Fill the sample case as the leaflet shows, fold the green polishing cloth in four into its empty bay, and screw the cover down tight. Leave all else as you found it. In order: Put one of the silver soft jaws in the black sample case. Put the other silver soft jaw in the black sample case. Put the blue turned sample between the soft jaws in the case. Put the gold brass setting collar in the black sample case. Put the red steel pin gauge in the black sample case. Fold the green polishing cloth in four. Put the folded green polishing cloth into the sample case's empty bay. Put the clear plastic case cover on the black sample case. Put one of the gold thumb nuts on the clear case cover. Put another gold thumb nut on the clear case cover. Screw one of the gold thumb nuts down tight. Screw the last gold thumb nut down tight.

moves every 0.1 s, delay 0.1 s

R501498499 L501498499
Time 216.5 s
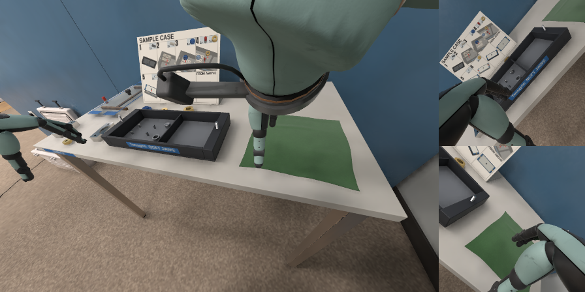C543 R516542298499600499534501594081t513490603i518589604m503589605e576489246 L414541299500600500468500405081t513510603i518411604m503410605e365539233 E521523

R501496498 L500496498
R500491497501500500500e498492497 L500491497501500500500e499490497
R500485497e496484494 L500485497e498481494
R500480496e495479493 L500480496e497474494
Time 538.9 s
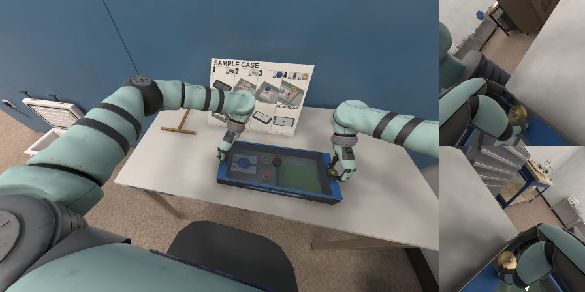C554 R599621310501600500502500400022t510522604i518557605m503557604e618549271 L504619330500600500548501588021t516477604i519444605m503444604e454550325 E514549

Lt498479493i498515496
R497498498501502500500 Lt498480493i498514496m501503499
Rt508522492 Lt497482494i499513496
L499499498500501499500t496483495i499512496m501502499
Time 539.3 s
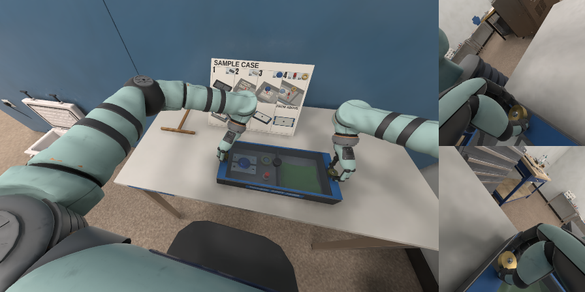C554 R599621310501600500497500400022t510522604i519557605m503557604e618549270 L504619330499600500551501586021t516477604i518443605m503444605e455550325 E514549

Lt496484495
R498498498500501500500t509526490i498484495m500493498 L498499498500501500500t496481494i499514496m500503499
R498498498500503500500t509531486i498481493m500492497 L499499498500503500500t498470488i499521493m501507498
R498498498500506500500t509532486i498480492 L500499498500506500500t499466485i499523491m501509497
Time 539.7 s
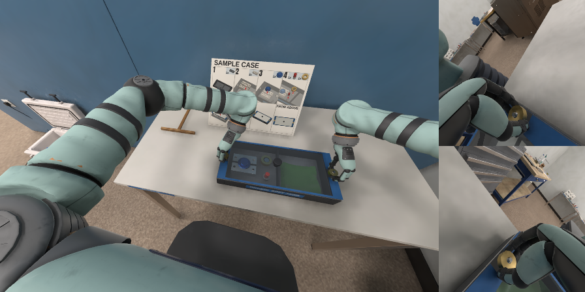C554 R599621310501600500497500400022t511522604i518557605m503557604e619549270 L504619330500600499552501585022t515478604i518443605m503443604e455550325 E514549

R499498498500508500500t509535484i499476491m500489497 L500499498500508500500t500465484i499524490m501510496
R499498498500508500500 L500499497500508500500t499466484m500511496
R500498498500508500500 L500499497500508500500
R500499498500507500500 L500499498500507500500
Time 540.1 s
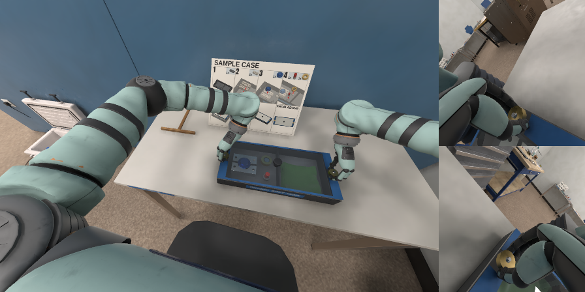C554 R599621310501600500486500401021t511522604i516557605m502554604e619549270 L504619330500600499561501579021t516477604i514443605m503444604e457550325 E514549

R500499498t510533485i501478491m501493497
Rt510531486i501479492 L501499497t497467485i503524491m501509497
Rt510530488i500480493m501494498 Lt496468485
Rt510529489i499481494 Lt495469486i500522492
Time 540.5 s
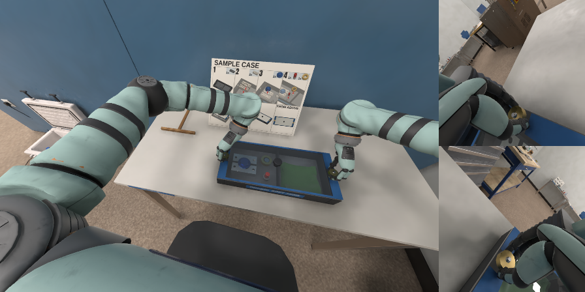C554 R599621310501600500482500402020t511522604i518557605m503554604e620549270 L505619330499600500565501576019t516477604i520445605m503444605e458550325 E514549

Rt507522493i499486496m501496499 Lt498477492i495513495m501507498
Rt502508498i500495498m500498499 Lt499492498i498503499m501503499
Rt500499500i500500499m500500499 Lt502501500i501498500m500500499
Rt500499500i500501500m500501500 L502499496t501501500i501497500m500499500
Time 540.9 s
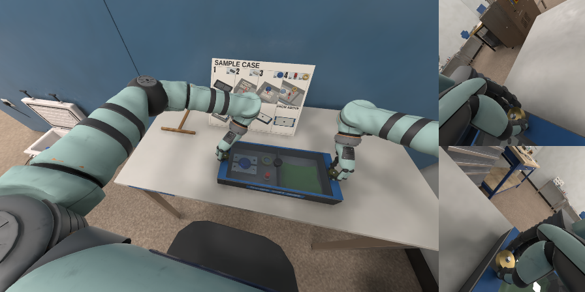C554 R599620310501600500482500402022t510521604i518558605m503555605e620549269 L505619330500600500565501576020t516477604i521447605m503443605e458550325 E514549

R501499498500501500500t501499500i500502500m500502500 Lt500501500i500497500m500499500
Rt501499499i500502500m500503500 Lt499501500i500498500m500498500
Rt502495499i500506500m500506500 Lt498505500i499495500m500494500
Rt503489500i500511501m500512501 Lt497512499i500488500m500489500
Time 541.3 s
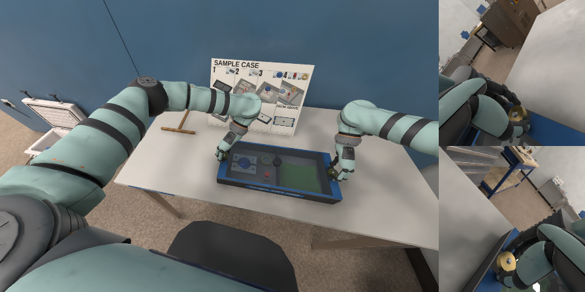C554 R599621310501600500481500402028t510518604i518560605m503558604e619549270 L505619330499600500565501576026t517480605i522442605m503441605e458550325 E514549

R499498499t503487500i500510500 Lt496514499i497487500m500489500
Rt502492500i499505500m500508500 Lt497508500i497492500m501494500
Rt501498500i499502500
Rm501501500 Lt499499500
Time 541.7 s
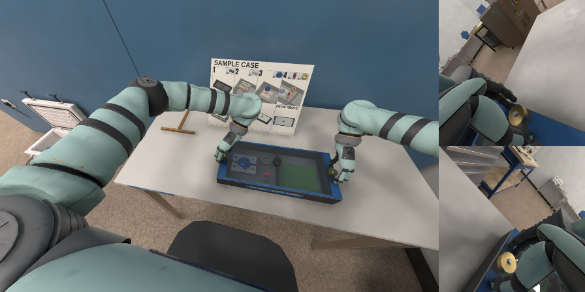C554 R599621310501600500481500402050t513507604i518569605m503569605e619549270 L505619330499600499565501576050t513492604i519430605m503430605e458550325 E514549

Li499500500
Rt500501501 Lt500499500
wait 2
R499490499501502502500m500501500 L498490499500499499500t500501500i500499500m500499500
R500482499502504504500t500499500i500502500m500502500 L497482499501496499500t500502500i500498500m500498500
R501480496502505504500 L494480498501493500500
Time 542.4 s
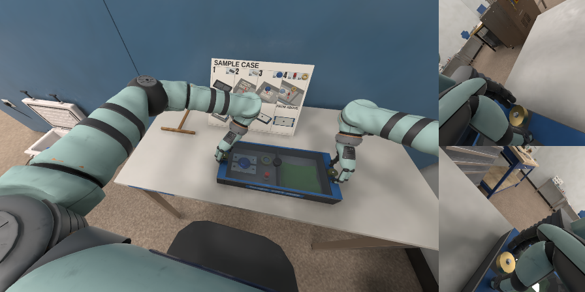C554 R599619310500600500480500402049t513508605i517570606m504570605e620549269 L505617330500600499564500576048t513491604i518430605m504430605e457549325 E514549

R504481494502508504500t500497500i500503500m500503500 L490482497500490500500t500502500i500498500m500498500
R507486492502512503500 L487487497500487500500t500503500i500498500m500497500
R510491490501514502500t500496500i500503500m500503500e510500483 L485492497500484500500i500498500e480492501
R512493489501515501500m500503500e512510479 L482494497499483500500t500503500i500497500m500497500
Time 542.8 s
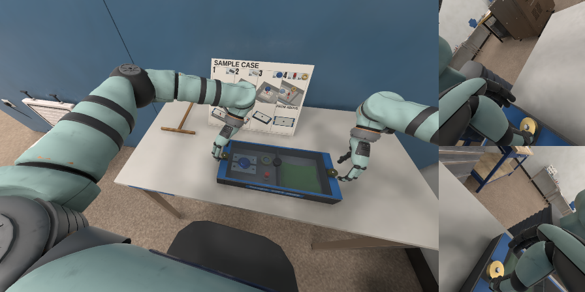C554 R601612308494600504467502406054t513506605i517573606m504572605e624544263 L501610330500600501552499585053t513494604i518428605m504428605e450544326 E514549

R514494489501515501500t500496500i500503500m500504500e511513479 L480494497499484500500
R514495489501515501500i500503500e510512479 L480494498500484500500t500503500i500497500m500497500
R513494489501515501500t500496500i500504500m500504500e509509478 L481494499500483500500
R513495488501515501500e508506480 L481495498499483500500t500504500i500496500m500496500
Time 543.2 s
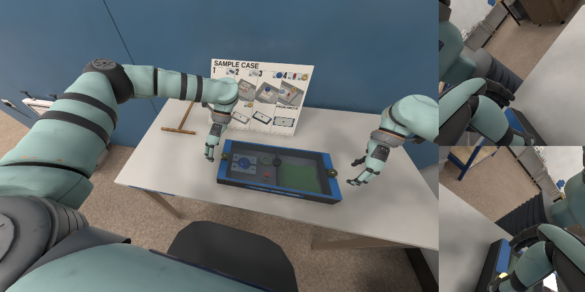C554 R607610305494600507446503416061t513502605i518576606m504576605e630548253 L493608329500600501529499596059t513496604i518425605m503425605e438541326 E514549

R514495488501515501500t500497500i500503500m500504500e507502480 L481494498499483500500t500502500i500498500m500498500
R513495489501515501500e506500480 L480494498500483500500t500504500i500496500m500496500
R512494489501515501500t500497500i500503500m500503500e505499482 L479494498500484500500t500502500i500498500m500498500
R512493489501515501500e504501481 L479495498499484500500t500504500i500496500m500496500
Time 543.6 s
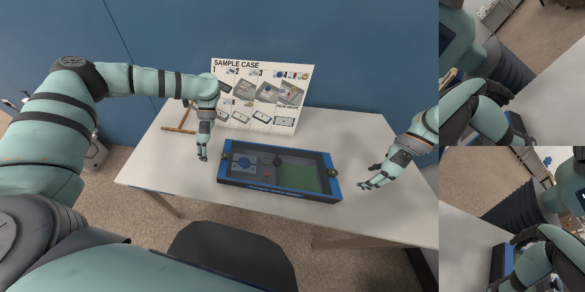C554 R614608300495599510428503431069t513499605i518580606m504580605e633549243 L484605328500600501502499600066t513500604i518421605m503421605e425539323 E514549

R513493489501515501500t500496500i500504500m500503500e504502481 L481495498499484500500t500502500i500498500m500498500
R513495490501515501500e503500481 L481495497500484500500t500504500i500497500m500496500
R512495490501515501500t500497500i500503500m500504500e503498483 L480496497500483500500t500502500m500498500
R511494490501514501500e502495482 L481495497500484500500t500504500i500497500m500497500
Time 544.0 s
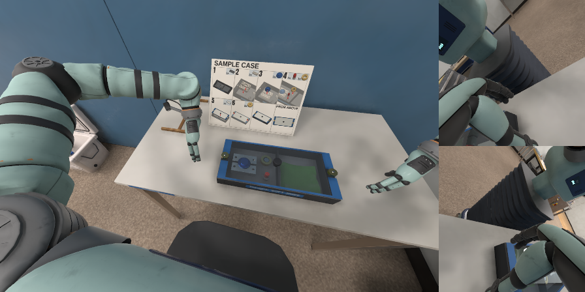C553 R620606297496599513414503450077t513494605i518585606m504583605e635549234 L476604328500600501477499597073t512504604i518417605m503418605e413537319 E514549

R510496490501513501500t500498499i500502499m500503500e502499485 L482496497500485500500t500502500
R510495491501513501500e501498484 L484495499500485499500t500503499i500497499m500497500
R510495492501512501500t500497499i500503499m500502500e501501487 L486495499499487499500
R509495493501510500500e500499487 L487495499499488500500t500502499m500497500
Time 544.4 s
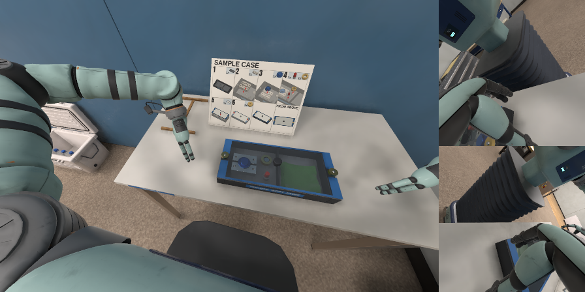C554 R626604293497599515405502469080t513493604i518584606m504587605e636547225 L468602327501600501454499589080t512507604i518414605m503415605e403535312 E514549

R507497493500509500500e500500490 L487497499500489500500t500501500i500499500m500499500
R506495493500508500500i500503499m500501500e500500491 L489496499500491500500t500502500i500498500m500498500
R505496494501507501500e500502492 L491497499500492500500t500500501i500500501m500501500
R505496495501506501500t500499500i500503499m500502500e500500494 L493497499500494500500t501501500i500499500m500498500
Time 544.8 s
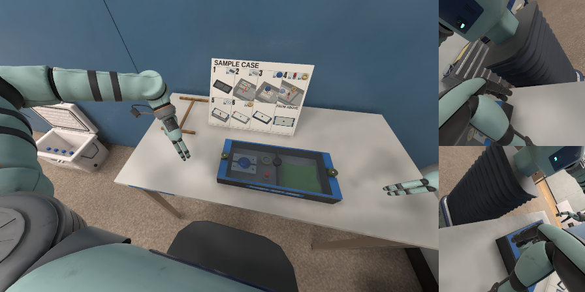C554 R630603290499599516401502483081t513490603i518587605m504588605e636546220 L463601326501600501440500580081t512510603i518412604m503412605e396533307 E514549

R504497495500504500500e500501496 L494497499500495500500
Rm500501500 L496498499
R500499499500501500500
L499499500
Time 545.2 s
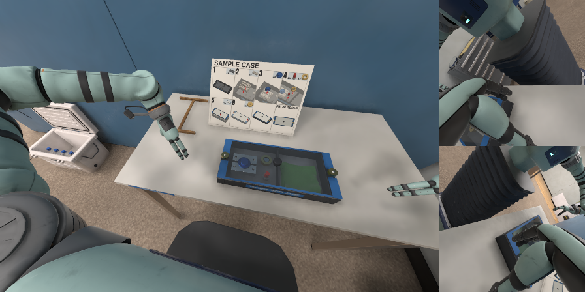C553 R632602289499599517401501490081t513489603i518589604m504590605e636546218 L461600326501600501434500575081t513510603i518411604m503411605e394532304 E514549

hold
hold
hold
hold
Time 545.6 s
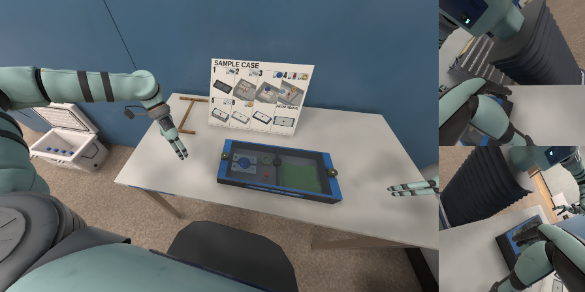C554 R632602289499599517400501490081t513489603i518589604m504590605e636546217 L461600326501600501434500575081t513510603i518411604m503411605e394532304 E514549

hold
R499498499
hold
hold
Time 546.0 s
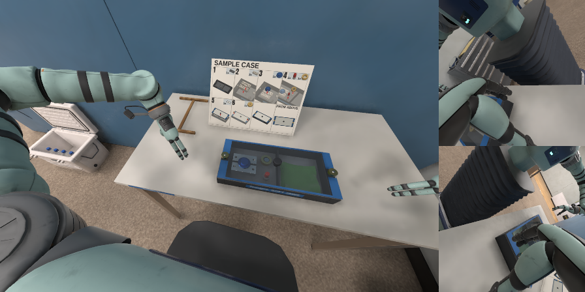C554 R632602289499599517400501490081t513489603i518589604m504590605e636546217 L461600326501600501434500575081t513510603i518411604m503411605e394533304 E514549

hold
hold
hold
hold
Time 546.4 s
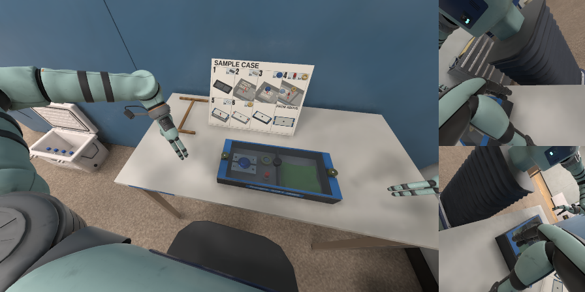C554 R632602289499599517400501490081t513489603i518589604m504590605e636546217 L461600326501600501434500575081t513510603i518411604m503411605e394532304 E514549

done
